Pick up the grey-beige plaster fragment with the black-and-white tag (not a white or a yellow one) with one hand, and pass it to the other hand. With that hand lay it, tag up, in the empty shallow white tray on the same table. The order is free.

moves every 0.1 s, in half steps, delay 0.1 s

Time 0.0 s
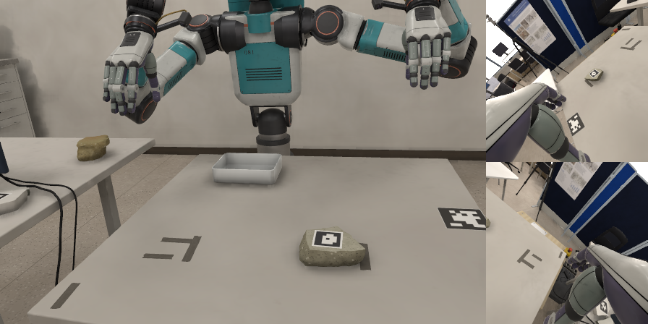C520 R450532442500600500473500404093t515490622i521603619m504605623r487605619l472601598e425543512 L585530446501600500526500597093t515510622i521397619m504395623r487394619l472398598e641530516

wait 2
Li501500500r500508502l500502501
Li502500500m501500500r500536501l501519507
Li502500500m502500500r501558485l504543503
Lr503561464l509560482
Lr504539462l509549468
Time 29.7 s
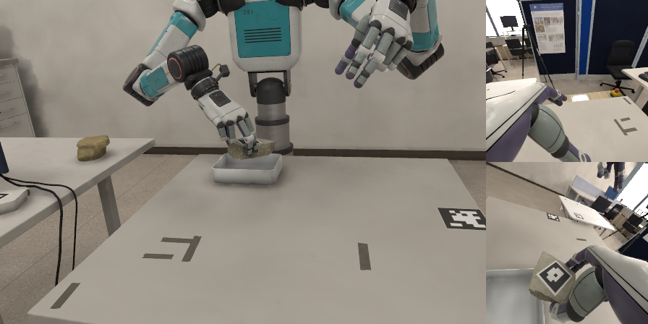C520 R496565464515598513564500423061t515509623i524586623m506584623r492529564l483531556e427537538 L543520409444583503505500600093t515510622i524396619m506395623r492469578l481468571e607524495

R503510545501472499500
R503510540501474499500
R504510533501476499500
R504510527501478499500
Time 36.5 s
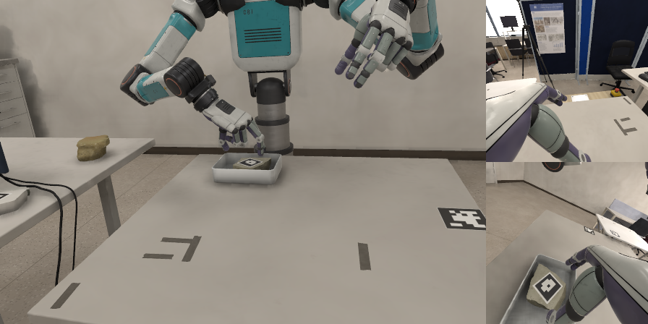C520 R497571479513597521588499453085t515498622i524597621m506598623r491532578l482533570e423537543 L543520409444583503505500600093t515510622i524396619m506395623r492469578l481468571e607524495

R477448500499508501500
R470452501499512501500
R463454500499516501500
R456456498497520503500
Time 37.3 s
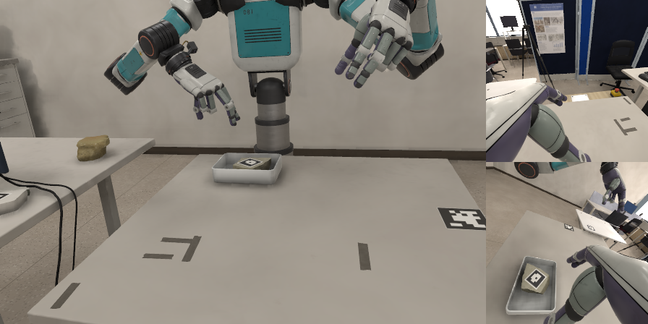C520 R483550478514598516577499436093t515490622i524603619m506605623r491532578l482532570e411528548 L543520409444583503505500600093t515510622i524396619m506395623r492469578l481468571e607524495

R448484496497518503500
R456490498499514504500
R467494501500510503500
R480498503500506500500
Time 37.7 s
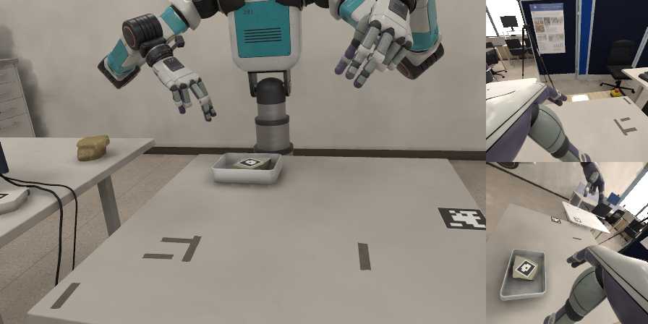C520 R470546477513598512566500425093t515490622i524603619m506605623r491532578l482533570e405524554 L543520409444583503505500600093t515510622i524396619m506395623r492469578l481468571e607524495

hold
hold
hold
R500498500
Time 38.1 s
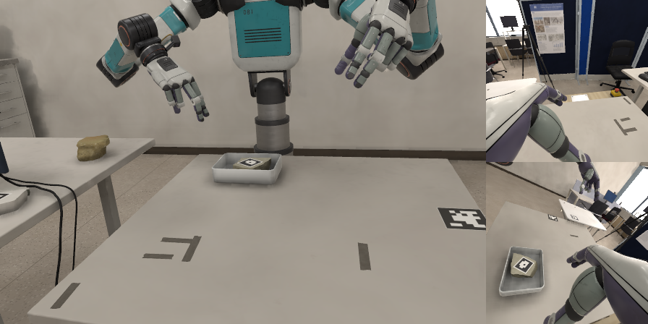C520 R467546477514598511564500423093t515490622i524603619m506605623r491532578l482533570e404524555 L543520409444583503505500600093t515510622i524396619m506395623r492469578l481468571e607524495

hold
hold
hold
hold
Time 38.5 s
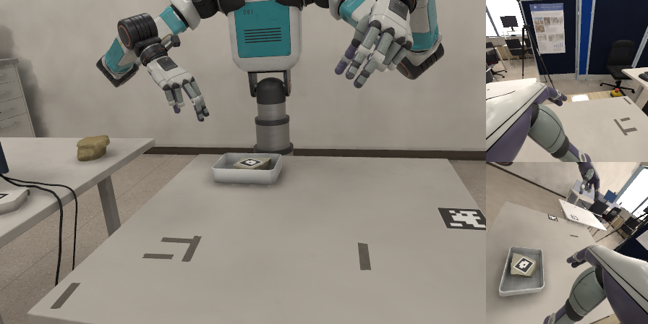C520 R467546477514598511564500423093t515490622i524603619m506605623r491532578l482533570e404523555 L543520409444583503505500600093t515510622i524396619m506395623r492469578l481468571e607524495

hold
hold
hold
hold
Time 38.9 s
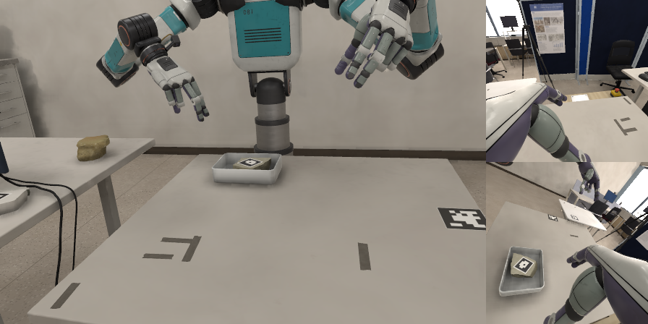C520 R467546477514598511564500423093t515490622i524603619m506605623r491532578l482533570e404523555 L543520409444583503505500600093t515510622i524396619m506395623r492469578l481468571e607524495

done
